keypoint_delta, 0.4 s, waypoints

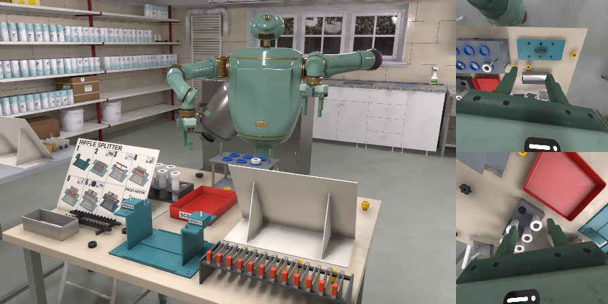R -164 417 1576, 0 100 0, 33 0 -95, 60. L 359 287 1631, 0 100 0, 79 0 -62, 58. Base. Camera 663, 0 27 96, 100 -1 0

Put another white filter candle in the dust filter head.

R448541483498501499498501499 L500500500
